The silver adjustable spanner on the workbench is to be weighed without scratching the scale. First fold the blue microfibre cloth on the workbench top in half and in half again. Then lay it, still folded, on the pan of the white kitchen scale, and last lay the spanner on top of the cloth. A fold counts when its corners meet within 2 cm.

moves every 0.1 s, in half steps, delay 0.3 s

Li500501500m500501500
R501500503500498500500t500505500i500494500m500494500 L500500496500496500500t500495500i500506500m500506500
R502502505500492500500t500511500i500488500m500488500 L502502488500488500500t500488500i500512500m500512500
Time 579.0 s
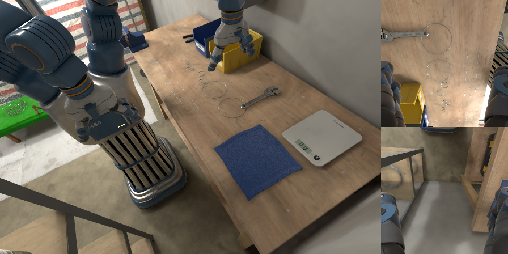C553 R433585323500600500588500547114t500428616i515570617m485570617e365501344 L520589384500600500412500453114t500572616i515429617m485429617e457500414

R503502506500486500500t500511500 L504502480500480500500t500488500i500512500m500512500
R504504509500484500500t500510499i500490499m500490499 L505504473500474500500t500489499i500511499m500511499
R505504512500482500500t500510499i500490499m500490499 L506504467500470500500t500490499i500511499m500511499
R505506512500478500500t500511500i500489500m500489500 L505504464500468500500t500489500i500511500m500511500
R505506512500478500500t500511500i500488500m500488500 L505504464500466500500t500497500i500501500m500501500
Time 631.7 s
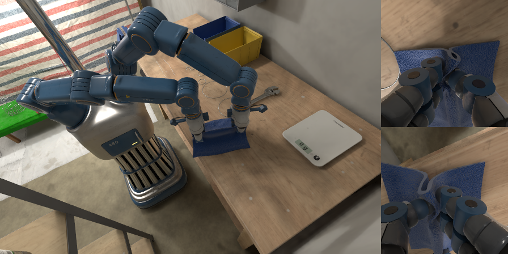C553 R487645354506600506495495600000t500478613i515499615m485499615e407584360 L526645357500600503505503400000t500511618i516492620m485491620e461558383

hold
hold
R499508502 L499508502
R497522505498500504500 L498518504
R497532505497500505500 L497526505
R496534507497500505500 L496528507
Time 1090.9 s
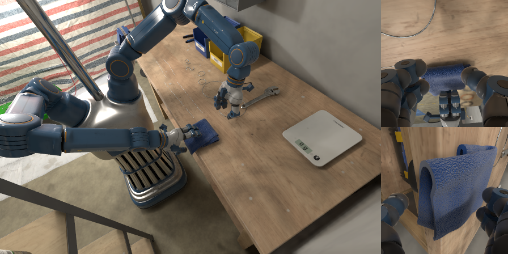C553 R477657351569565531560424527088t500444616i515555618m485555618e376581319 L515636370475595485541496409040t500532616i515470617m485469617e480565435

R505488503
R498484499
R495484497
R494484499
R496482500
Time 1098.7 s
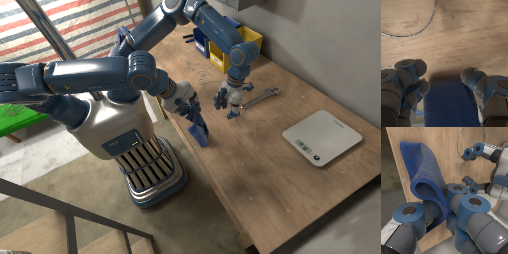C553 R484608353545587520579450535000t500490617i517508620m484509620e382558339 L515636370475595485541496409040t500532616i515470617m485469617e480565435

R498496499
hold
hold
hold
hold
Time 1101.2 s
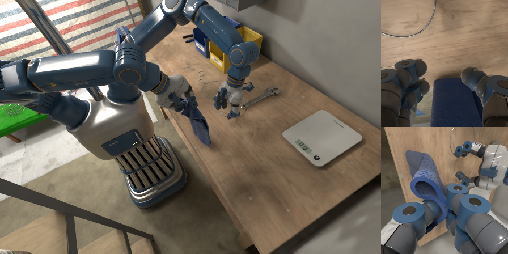C553 R483603352548585522578448534000t500490617i517508620m484509620e380557338 L515636370475595485541496409040t500532616i515470617m485469617e480565435

hold
hold
hold
hold
hold
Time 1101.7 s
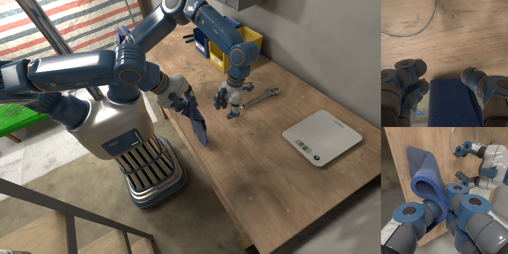C553 R483603352548585522578448534000t500490617i517508620m484509620e380557338 L515636370475595485541496409040t500532616i515470617m485469617e480565435

hold
hold
hold
hold
hold
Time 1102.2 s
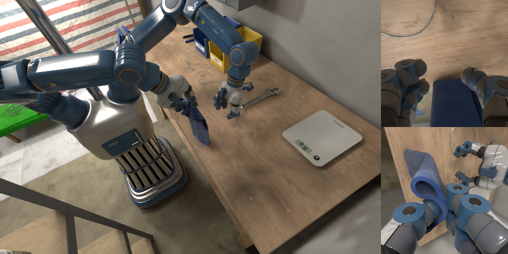C553 R483603352548585522578448534000t500490617i517508620m484509620e380557338 L515636370475595485541496409040t500532616i515470617m485469617e480565435

hold
hold
hold
hold
hold
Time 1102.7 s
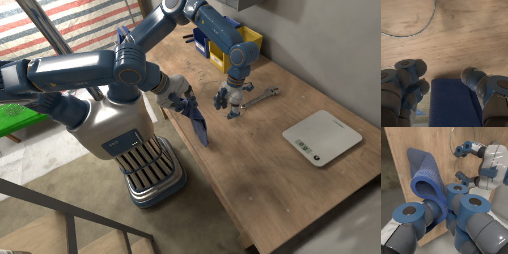C553 R483603352548585522578448534000t500490617i517508620m484509620e380557338 L515636370475595485541496409040t500532616i515470617m485469617e480565435

hold
hold
hold
hold
hold
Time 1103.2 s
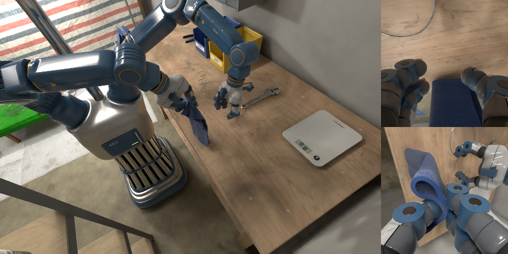C553 R483603352548585522578448534000t500490617i517508620m484509620e380557338 L515636370475595485541496409040t500532616i515470617m485469617e480565435

hold
hold
hold
hold
R481502492 L514492507
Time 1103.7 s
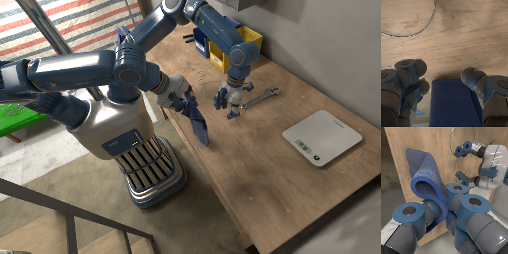C553 R483603352548585522578448534000t500490617i517508620m484509620e380557338 L515636370475595485541496409040t500532616i515470617m485469617e480565435

R464504483 L531484514
R456506477498500499500 L539480516499500502500
R456508477 L541482517
R461518479499500502500 L543482518497500501500
R468528483 L544482519497500501500
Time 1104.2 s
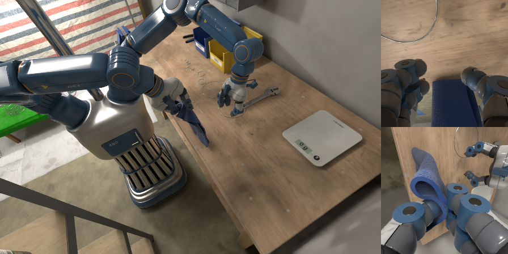C553 R477603349548585521578447534000t500490617i517508620m484509620e373554335 L521633372474595484541496409040t500532616i515470617m485469617e481566434

R479538489 L543484521499500502500
R488546496 L543484521499500502500
R496552500 L543486518499500502500
R500552500 L541488517499500502500
R504550502 L536488517
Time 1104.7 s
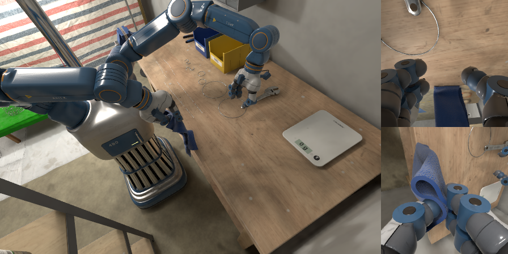C553 R470612345548585521578448535000t500490617i517508620m484509620e367553331 L533629377473595483541495409040t500532616i515470617m485469617e484572431

R509548505 L533490515499500502500
R517542511 L524492510
R525536513 L516496508
R527530517
R529526518
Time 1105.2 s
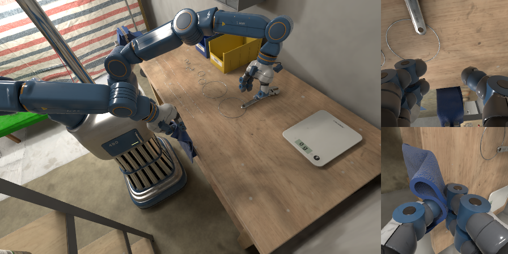C553 R472626346547586521578448535000t500490617i517508620m484509620e372558330 L542626381471594482541495409040t500532616i515470617m485469617e487581422

R534522518 L500498500
R534520520 L502498501
R533520519
R531520519
R532518517
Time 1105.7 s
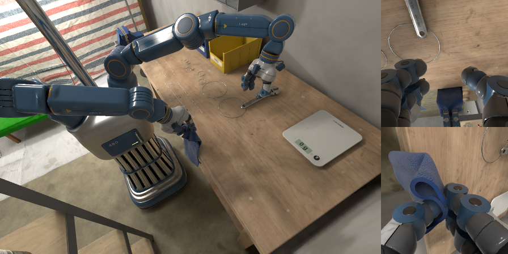C553 R480633351547586521578448535000t500490617i517508620m484509620e381564333 L544626382471594482541495409040t500532616i515470617m485469617e488582420

R534518518
R534516518
R531516519
R529516518
R529516518
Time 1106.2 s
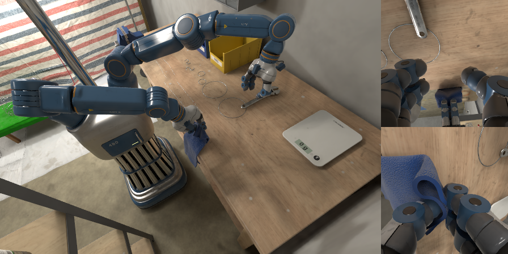C553 R490638355547586521578448535000t500490617i517508620m484509620e390570338 L544626382471594482541495409040t500532616i515470617m485469617e488582420

R532512517
R532512517
R531512519
R531510519
R529508518
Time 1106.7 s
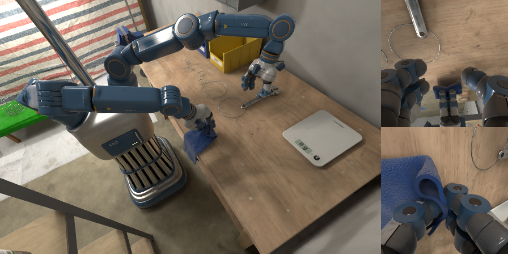C553 R498642360547586521578448535000t500490617i517508620m484509620e397577343 L544626382471594482541495409040t500532616i515470617m485469617e488582420

R528508515
R528508515
R525508513
R513504509
hold
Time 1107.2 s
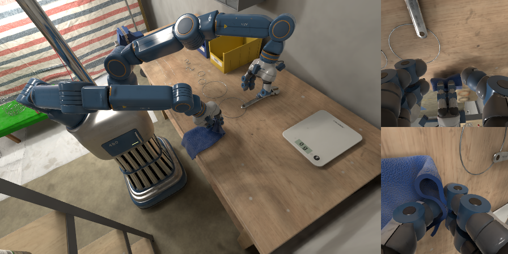C553 R506645364547586521578448535000t500490617i517508620m484509620e404585351 L544626382471594482541495409040t500532616i515470617m485469617e488582420

hold
R500498500
hold
hold
hold
hold
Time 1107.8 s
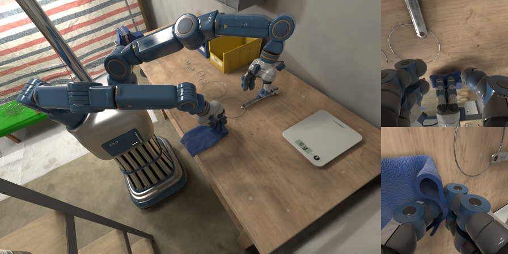C553 R508646365547586521578448535000t500490617i517508620m484509620e406587353 L544626382471594482541495409040t500532616i515470617m485469617e488582420

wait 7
R505500503502500496500
R511500506504500493500
R512502507504500493500
R511502506503500495500
hold
hold
hold
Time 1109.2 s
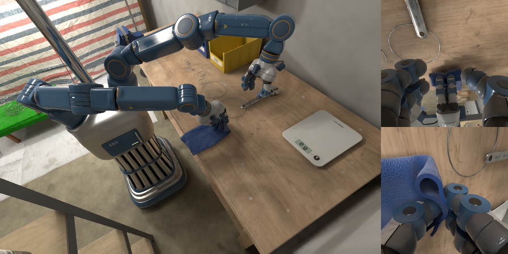C553 R510646366551583523576444533000t500490617i517508620m484509620e406589353 L544626382471594482541495409040t500532616i515470617m485469617e488582420

R509496505500498496500
R518492509502498492500t500511492i498492496m501490495
R518494509504500493500t500497497i498505499m501503498
R512496507504500493500t500485500i498517499m501515498
R509496505502500492500t500483500i498519498m501518497
R508496502502500492500t500481500i498521497m502520497
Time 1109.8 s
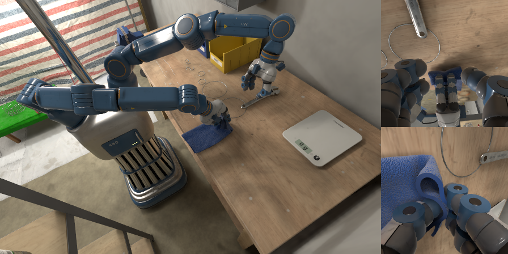C553 R513645368554580524573441533000t500490617i517508620m484509620e407591354 L544626382471594482541495409040t500532616i515470617m485469617e488582420

R509496505504500493500t500489500i499513499m501513499
R508498506504500493500t500495500i500506500m500507500
R509496505502500492500t500499500m500502501
R507496504504500493500
R510498503505500491500
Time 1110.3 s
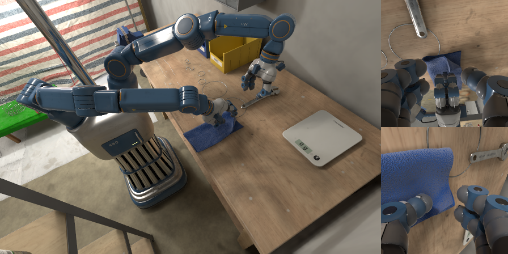C553 R516645369559576526569435531033t500471616i515527617m485527617e407592353 L544626382471594482541495409040t500532616i515470617m485469617e488582420

R510500503505500491500
R509500505506500489500
R508500506504500488500
R509500505504500488500
R509500505506500489500
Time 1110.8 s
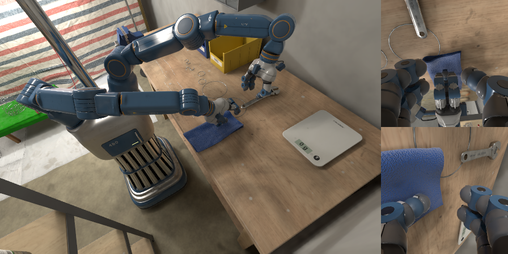C553 R518644370565570529564429529034t500471616i515528618m485528618e406594352 L544626382471594482541495409040t500532616i515470617m485469617e488582420

R507500504505500491500
R507500504503500490500
R505500503
R502500501
hold
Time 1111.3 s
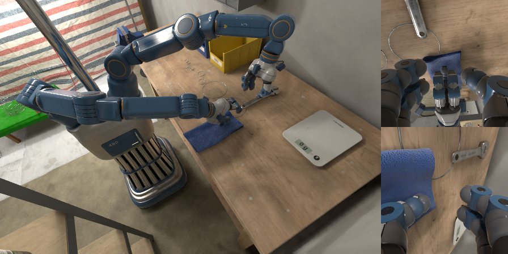C553 R521644371572562532556422526034t500471616i515528618m485528618e406596349 L544626382471594482541495409040t500532616i515470617m485469617e488582420

hold
R491482495t500495500i500505500m500505500
R482466491501500503500t500489500i500511500m500511500
R468460483t500484500i500516500m500516500
R455466478501500503500t500481500i500519500m500519500e463454454
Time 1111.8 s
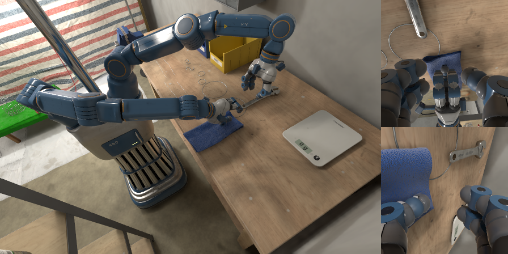C553 R521643371573561532555421525035t500470616i515528618m485528618e405595349 L544626382471594482541495409040t500532616i515470617m485469617e488582420

R442478469t500480500i500520500m500520500e449454442
R432492466e446458440
R427498462i500510499m500510499
R427500462
R431504464
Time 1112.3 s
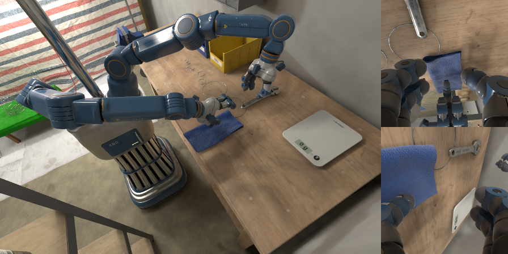C553 R507636364572562532556421525081t500447617i515550618m485550618e394582336 L544626382471594482541495409040t500532616i515470617m485469617e488582420

R433508465
R438516467499500502500
R445522471498500504500
R452528475
R457532475498498504500
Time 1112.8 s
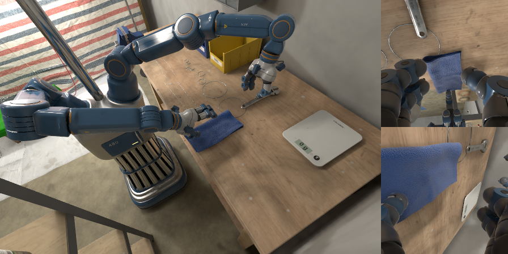C553 R489638354572562532557421525089t500443616i515555617m485555617e379575324 L544626382471594482541495409040t500532616i515470617m485469617e488582420

R460536477
R461534479500500504500
R468528483500500504500
R475520487498500504500
R486512493
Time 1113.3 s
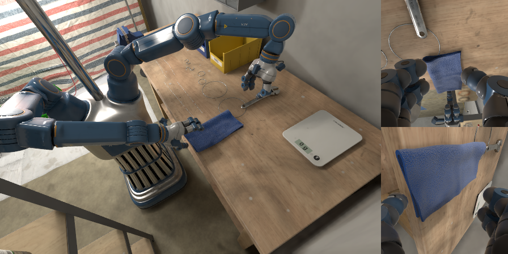C553 R477647347570564531559424526090t500443616i515555617m485555617e371577317 L544626382471594482541495409040t500532616i515470617m485469617e488582420

hold
R500500500
hold
L496500498
R500502500 L481506490502500496500
R498506499 L463512480505498491500
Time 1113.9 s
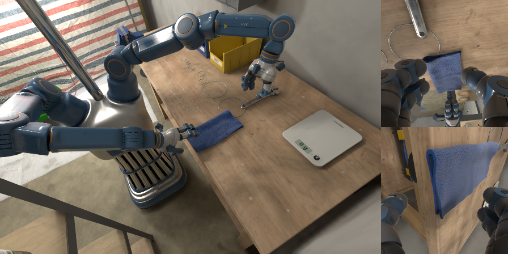C553 R474650345569566531560425527090t500443616i515555617m485555617e369577316 L544626382471594482541495409040t500532616i515470617m485469617e488582420

R496510498 L446516474507498490500
R497512496 L436520466508498489500
R497512496 L434524463509498487500
R497512496 L431524464508496489500
R498512499 L430522465508496489500
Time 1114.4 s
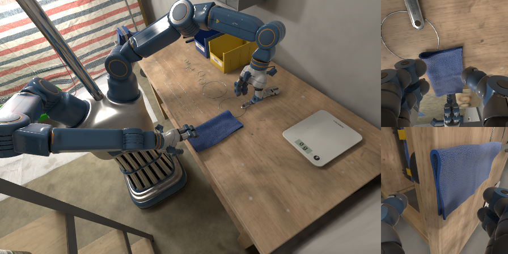C553 R473652345569566531560425527090t500443616i515555617m485555617e369579316 L533629376478597487542497409040t500532616i515470617m485469617e483570430

R499512497 L432522466508498489500
R499512497 L436524466507498488500
R496510498 L441528467506498489500
R497506501 L450532474505500494500
R500504500 L461534479505500496500
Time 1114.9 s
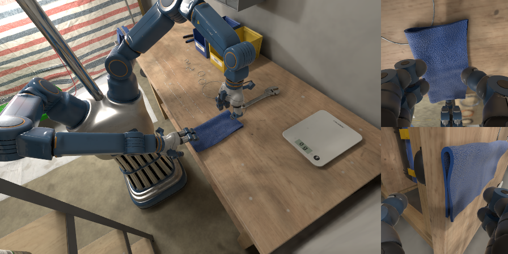C553 R473655344569566531560425527090t500443616i515555617m485555617e369581315 L515636366490599494545499410040t500532616i515470617m485469617e477559430

R500502500 L470538484
L475538487
L480532492
L485526494
L491516495
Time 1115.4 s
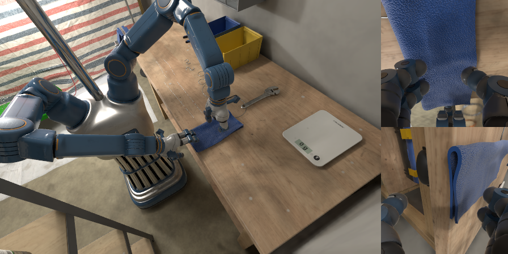C553 R473657344569566531560425527090t500443616i515555617m485555617e369582315 L504646360494600497545500411040t500532616i515470617m485469617e477559426

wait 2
L499498502
L499500502
L500506500
L500510500
L500512500
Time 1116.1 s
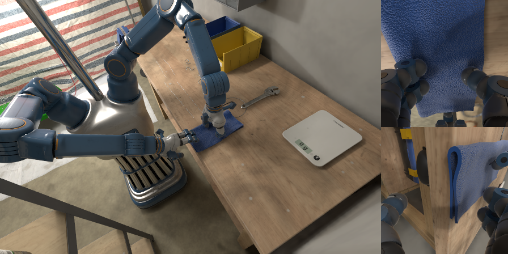C553 R473657344569566531560425527090t500443616i515555617m485555617e369582315 L502650359494600497545500411040t500532616i515470617m485469617e478561425

L499510502
L499508502
hold
Li500499501m500501500
hold
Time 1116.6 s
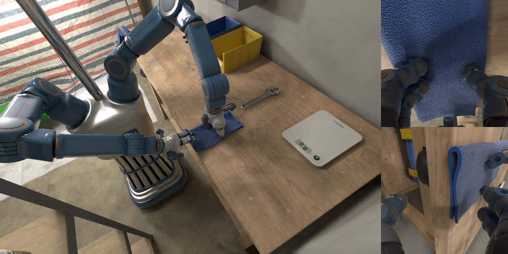C553 R473657344569566531560425527090t500443616i515555617m485555617e369582315 L502652359494600497545500411040t500532616i515470617m485469617e479562424

hold
L496502498
L493504496
L487504495
L483502493i500498501
L484502492
L484504492
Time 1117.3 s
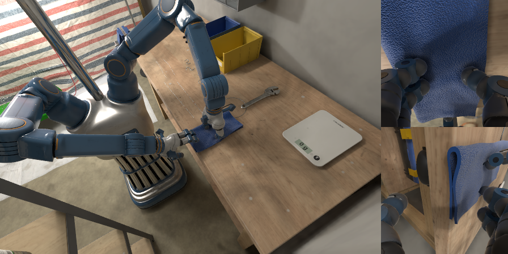C553 R473657344569566531560425527090t500443616i515555617m485555617e369582315 L501653359494600497545500411039t500532616i516470617m485470617e479562424

L483504493t500501500
L483502493m500500501
L488502493
hold
Li499498500m499499500
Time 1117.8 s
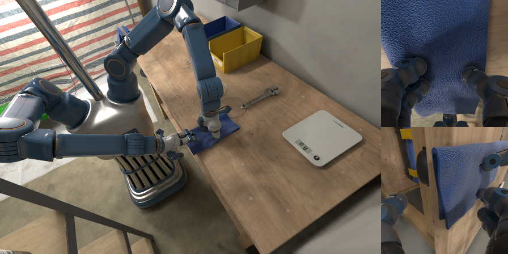C553 R473657344569566531560425527090t500443616i515555617m485555617e369582315 L497653357494600497545500411039t500532616i516470618m485470617e478561422

Lt500501500
hold
L499494502t500506500i498493500m499494500
L499476502t500510500i498489500m499490499
L507460504497500501500t500511500i499488500
L519452510496500503500t500505500i500494500m500495500
L537456520496500507500t500501500i501500500m501499500
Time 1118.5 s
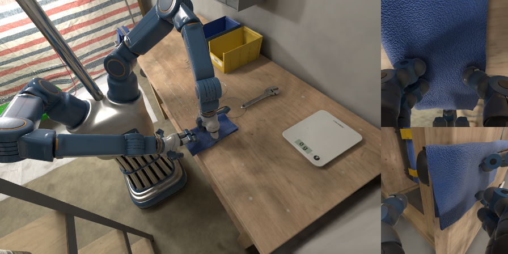C553 R473657344569566531560425527090t500443616i515555617m485555617e369582315 L496650356494600497545500411047t500536616i514465617m484466618e477560423

L555466529494502511500
L565474534492504511500
L569476536491502513500t500499500
L570474535491502513500
L570474535492502511500
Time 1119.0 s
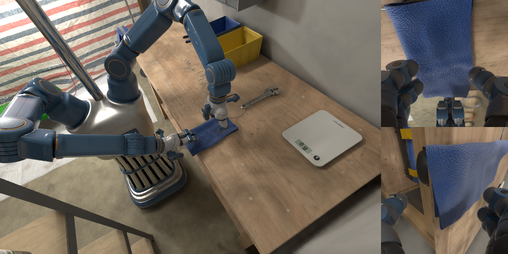C553 R473657344569566531560425527090t500443616i515555617m485555617e369582315 L508640362487599492544499410056t500540616i515461617m485461617e477559429

L567476535492502511500
L565476534492502511500
L557480530494502508500
L541486521495502506500
L523492512
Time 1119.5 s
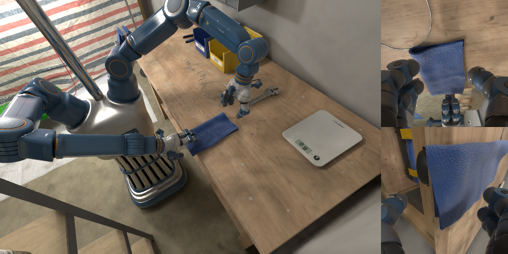C553 R473657344569566531560425527090t500443616i515555617m485555617e369582315 L527633372475596484542496409056t500540616i515462617m485462617e483569431

L509496505499500502500
hold
hold
R512500507
R523500512498500499500
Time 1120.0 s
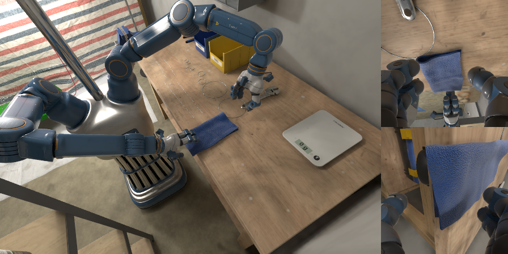C553 R473657344569566531560425527090t500443616i515555617m485555617e369582315 L533631375472594482542495409056t500540616i515462617m485462617e485574429

R526500516
R525500513
R524500515
R523498512
R519496510
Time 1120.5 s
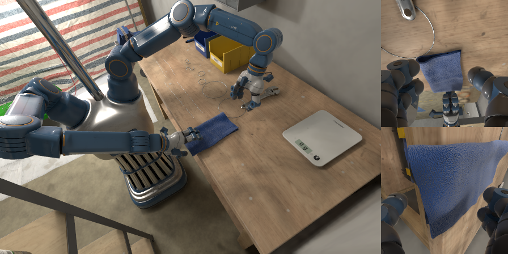C553 R478657346569566530560425527090t500443616i515555617m485555617e374582317 L533631375472594482542495409056t500540616i515462617m485462617e485574429

R516494508
R508490506
R499484502
R495482497
R493482496
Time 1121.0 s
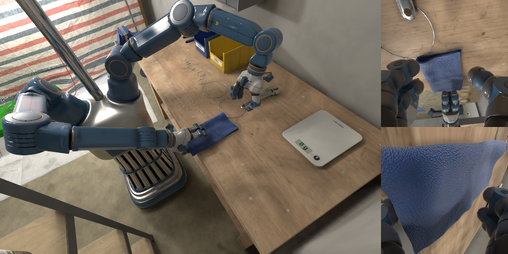C553 R483656349569566530560425527090t500443616i515555617m485555617e378583320 L533631375472594482542495409056t500540616i515462617m485462617e485574429

R495482497
R496482498
R496482500
R497480501
R500480500
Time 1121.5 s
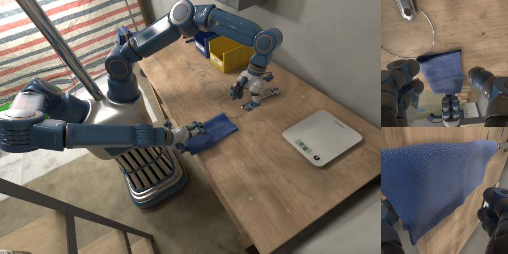C553 R481651348569566530560425527090t500443616i515555617m485555617e376580320 L533631375472594482542495409056t500540616i515462617m485462617e485574429

R500482500
hold
hold
hold
hold
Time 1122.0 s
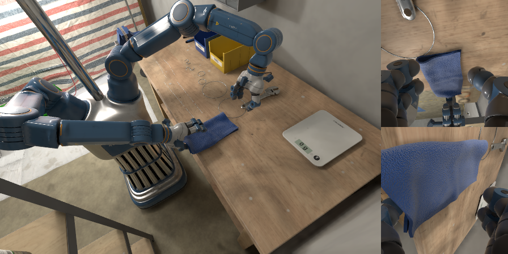C553 R481647348569566530560425527090t500443616i515555617m485555617e375577320 L533631375472594482542495409056t500540616i515462617m485462617e485574429

R498496499502500496500t500503500i500496500m500496500
R494494499504500493500t500509500i500490500m500490500
R492494498503500490500t500511500i500487500m500488500
R494496499504500488500t500511500i500488500m500488500
R496496500506500489500t500511500i500488500m500488500
R494496499506500489500t500511500i500488500m500488500
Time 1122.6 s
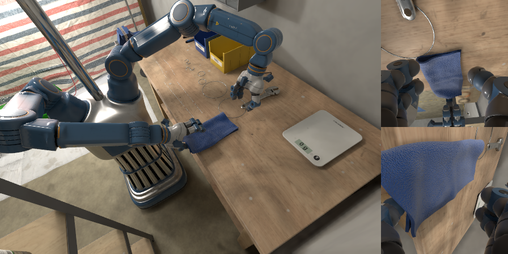C553 R480646348572562531557422526077t500449616i515549617m485549617e373578318 L533631375472594482542495409056t500540616i515462617m485462617e485574429

R494496499506500489500t500504500i500498500m500498500
R496496498506500489500t500505499i500496500m500496500
R496498498504500488500
R496500500505500487500i500498500
R496500500507500486500t500508499i500494499m500494499
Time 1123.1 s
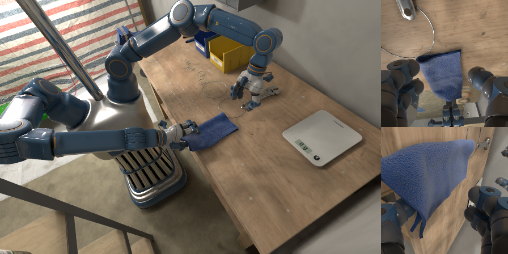C553 R479645347578553534548415521055t500460616i515538617m485538617e368584313 L533631375472594482542495409056t500540616i515462617m485462617e485574429

R494500499508500484500t500502500i500499500m500499500
R496500500507500483500t500505499i500495499m500495499
R496500498506500485500t500500501i500499500m500499500
R498500499506500485500t500504499i500497499m500497499
R497502501507500486500t500499501i500500501m500500501
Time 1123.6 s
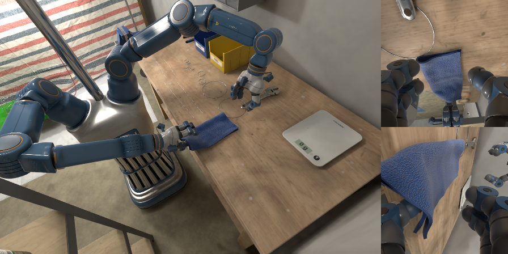C553 R478645347584540537536408516046t500466615i515534617m485534617e362596308 L533631375472594482542495409056t500540616i515462617m485462617e485574429

R497500501505500491500
Ri500501501m500501501
hold
hold
hold
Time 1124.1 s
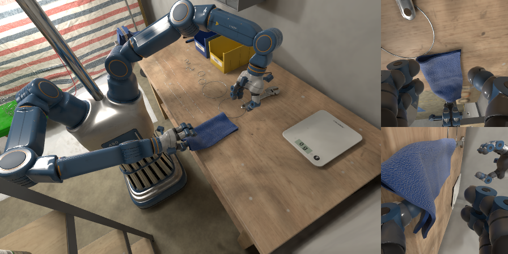C553 R477645347587530538527405512044t500466616i515533618m485533618e358606306 L533631375472594482542495409056t500540616i515462617m485462617e485574429

R498502499502500496500t500502500i500498500m500498500
R498506499504500493500t500506500i500494500m500494500
R498506499505500491500
R497504501503500490500t500506500i500494500m500494500
R497504501503500490500t500506500i500494500m500494500
R499506502505500491500t500506500i500494500m500494500
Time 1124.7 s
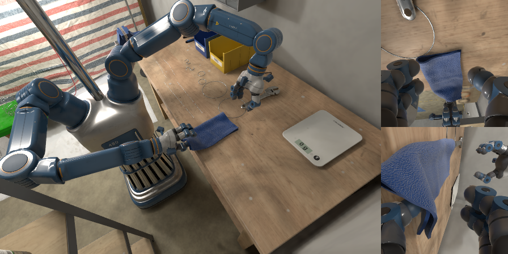C553 R477646346588526539524404511040t500468616i515531618m485531618e357614306 L533631375472594482542495409056t500540616i515462617m485462617e485574429

R500506500505500491500t500506500i500494500m500494500
R498506499505500491500t500506500i500494500m500494500
R497506501503500490500t500506500i500494500m500494500
R500506500502500492500t500506499i500494499m500493499
R500506500t500506499i500494499m500493499
